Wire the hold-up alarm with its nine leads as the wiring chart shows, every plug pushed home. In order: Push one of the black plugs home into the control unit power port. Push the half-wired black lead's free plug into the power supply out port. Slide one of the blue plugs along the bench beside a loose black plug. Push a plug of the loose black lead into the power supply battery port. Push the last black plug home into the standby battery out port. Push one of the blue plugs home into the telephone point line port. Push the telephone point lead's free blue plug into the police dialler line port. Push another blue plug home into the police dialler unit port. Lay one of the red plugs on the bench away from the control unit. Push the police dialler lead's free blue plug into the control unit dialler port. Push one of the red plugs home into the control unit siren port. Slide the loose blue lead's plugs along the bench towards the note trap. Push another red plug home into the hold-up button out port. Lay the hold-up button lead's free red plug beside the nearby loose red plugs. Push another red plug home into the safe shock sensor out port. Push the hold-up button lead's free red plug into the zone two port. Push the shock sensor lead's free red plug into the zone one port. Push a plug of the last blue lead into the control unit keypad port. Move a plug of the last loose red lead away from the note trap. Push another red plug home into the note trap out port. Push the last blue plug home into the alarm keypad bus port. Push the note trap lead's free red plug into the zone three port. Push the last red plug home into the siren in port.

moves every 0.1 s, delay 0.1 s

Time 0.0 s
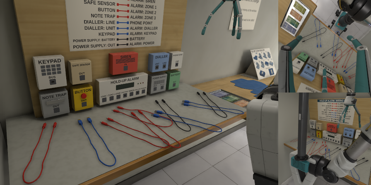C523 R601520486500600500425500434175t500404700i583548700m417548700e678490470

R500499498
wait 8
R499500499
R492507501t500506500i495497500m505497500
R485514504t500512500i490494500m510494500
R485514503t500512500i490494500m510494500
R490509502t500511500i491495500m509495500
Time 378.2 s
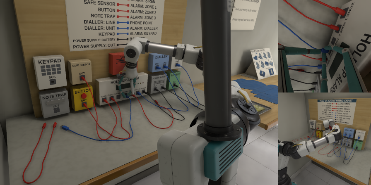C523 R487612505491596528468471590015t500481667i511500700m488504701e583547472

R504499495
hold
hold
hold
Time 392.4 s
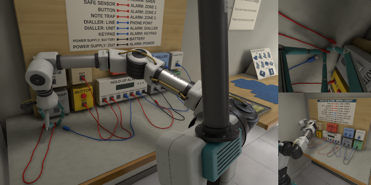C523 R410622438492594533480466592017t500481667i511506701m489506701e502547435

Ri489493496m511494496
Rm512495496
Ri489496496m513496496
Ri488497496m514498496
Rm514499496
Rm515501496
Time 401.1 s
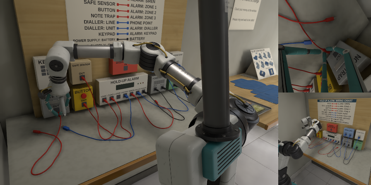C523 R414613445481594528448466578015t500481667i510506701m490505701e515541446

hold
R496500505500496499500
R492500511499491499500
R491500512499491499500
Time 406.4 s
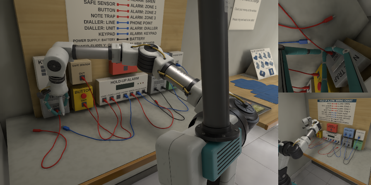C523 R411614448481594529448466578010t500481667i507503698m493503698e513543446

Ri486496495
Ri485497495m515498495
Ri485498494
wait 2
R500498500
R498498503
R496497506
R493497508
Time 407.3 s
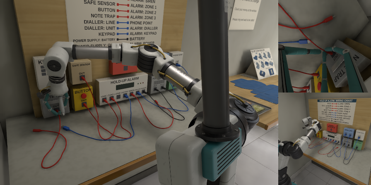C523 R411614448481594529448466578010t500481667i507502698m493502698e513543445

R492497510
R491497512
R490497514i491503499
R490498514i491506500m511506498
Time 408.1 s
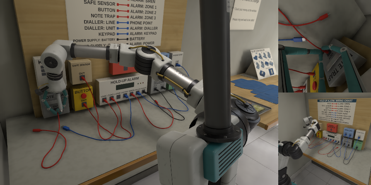C523 R408612452482594528447467578019t500481667i507489695m492487695e510545444

R497499511
R497498509
hold
R497499504
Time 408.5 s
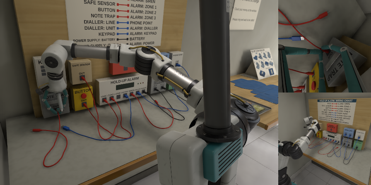C523 R408613453482594528447467578019t500481667i507488695m493487695e510545444

R502500499
R507500492
R510501488
R511501486
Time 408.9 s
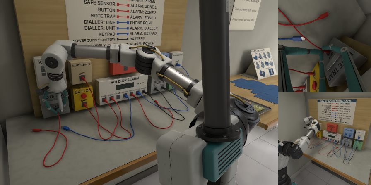C523 R409613452482594528448466578013t500481667i508494697m494493696e512544445

R509501488i489502497m512503497
R506501490i489497496m512496495
Ri489496496m511495495
Ri490497497m510497496
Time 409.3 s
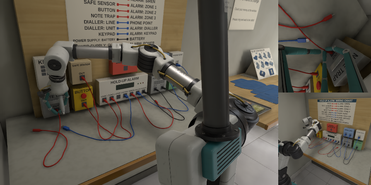C523 R411613449481594529448465578009t500481667i508503699m495502698e513543446

Ri491499497m510499497
Ri490499497m510501497
hold
hold
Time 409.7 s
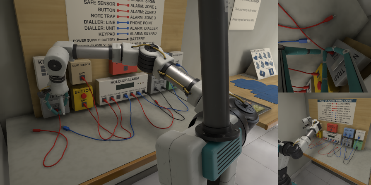C523 R412613449481594529448465578010t500481667i507506699m495503698e513543446

Ri507504500m495503499
Ri506502499
Rm494502498
Ri506503500m493503500
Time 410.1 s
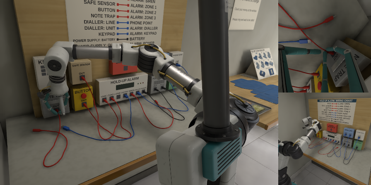C523 R412614448481594529448466578017t500481667i512508699m492506697e513543446

Ri504502501m491504502
Rm494503503
hold
hold
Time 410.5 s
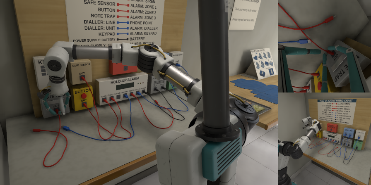C523 R412613448481594529448466578026t500481667i517510699m483510699e513543446

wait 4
R500499500
hold
hold
hold
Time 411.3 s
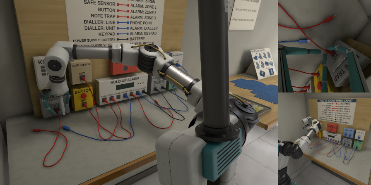C523 R412613449481594529448466578026t500481667i517510699m483510699e513543446

hold
R505488495500495500500
R511479490500490500500
R523474480500484500500
R534479472500480500500
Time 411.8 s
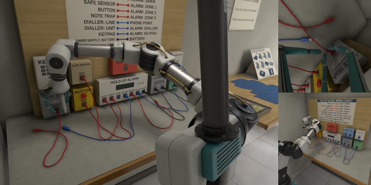C523 R414609446479594527442466573026t500481667i517510699m483510699e517541448

R538488469500477500500e534490523
R537495472500477500500
R531499476500479499500
R524500481500482499500
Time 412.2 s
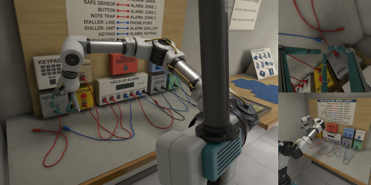C523 R425606437472594522425465557026t500481667i517510699m483510699e528537455

R515500488
hold
hold
hold
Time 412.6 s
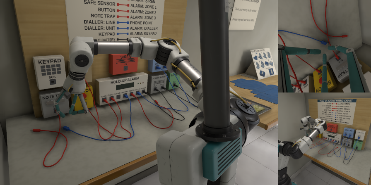C523 R429606434471594519420465549026t500481667i517510699m483510699e531538457

R500499498
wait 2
R497512497500499500500
R495525495500498500500
R493537495
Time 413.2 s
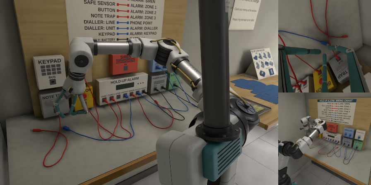C523 R428609433471594518420466548026t500481667i517510699m483510699e530539457

R493539496500498500500
R496532497
R498524498
R499514498
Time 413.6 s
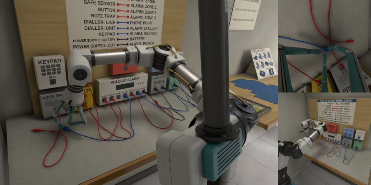C523 R426621432471594518419466547026t500481667i517510699m483510699e528545458

hold
hold
hold
hold
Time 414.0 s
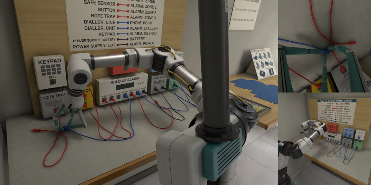C523 R426623432471594518419466547026t500481667i517510699m483510699e528546458

Ri495497501m505497501
R500499499
Ri494496500m506497501
Ri494496499m506496499
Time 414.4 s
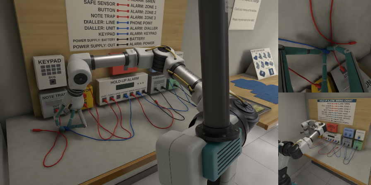C523 R426623432471594518419466547020t500481667i513508700m487507700e528546458

Ri492495498m508496499
Ri491496498m509496498
Ri490497498m510497498
Ri489498497m512497496
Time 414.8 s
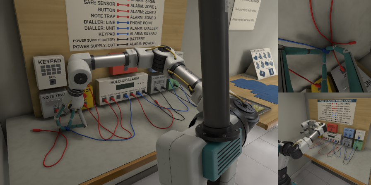C523 R426622432471594518419466547017t500481667i512505701m488505701e528546458

Ri487498496m514498496
Ri486499496m514499496
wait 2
R504489500500501500500
R506476501500503500500
R503460503500504500500e507481497
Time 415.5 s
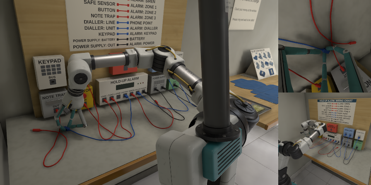C523 R427622433471594518419466548017t500481667i511505701m488506701e529545458

R498451504500505500500
R490446506500505500500
R486445507500506500500
R483444508500506500500
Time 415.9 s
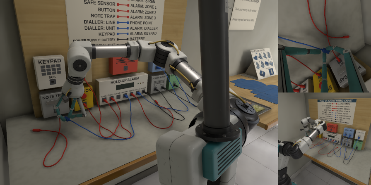C523 R426606435471594519422466552017t500481667i511505701m488506701e529537455

R483444507500508500500
R482445507501512500500
R482448508501518500500
R481455510501522500500
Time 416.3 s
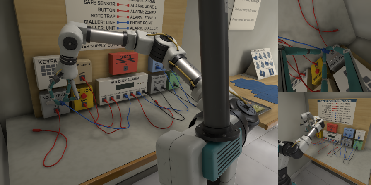C523 R421589438474594522427466559017t500481667i511505701m488506701e523531448

R481463513500523500500
R483475515500520500500
R486485516501515500500
R491493511501509501500
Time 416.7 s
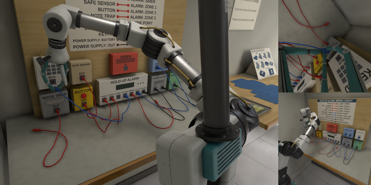C523 R415578443480594527443467575017t500481667i511505701m488506701e516527439

R495497506501505501500
hold
hold
R500499498
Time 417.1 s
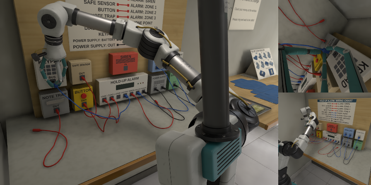C523 R414577446481594528448466578017t500481667i511505701m488506701e514527437

hold
R499498499
R495498504498503498500
R490497509496506497500
